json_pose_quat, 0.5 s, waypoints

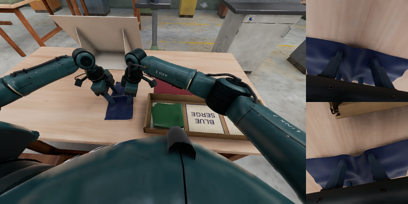R 441 185 16, -4 25 -97, -99 -16 0, 46. L 431 262 16, 4 -26 -97, 99 16 0, 58. Base. Head 10 52. Camera 102 13 442, 61 11 -79, 17 -98 0
{"right": {"position": [0.441, 0.185, 0.016], "rotation": [0.083, -0.756, 0.641, 0.098], "gripper": 0.046}, "left": {"position": [0.431, 0.262, 0.016], "rotation": [0.100, 0.643, 0.755, -0.086], "gripper": 0.058}, "base": [0.000, 0.000, 0.000], "head": [0.175, 0.907]}

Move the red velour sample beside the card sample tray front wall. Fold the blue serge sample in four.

{"right": {"position": [0.441, 0.185, 0.012], "rotation": [0.081, -0.755, 0.643, 0.100], "gripper": 0.040}, "left": {"position": [0.430, 0.262, 0.012], "rotation": [0.098, 0.643, 0.755, -0.088], "gripper": 0.052}, "head": [0.173, 0.907]}
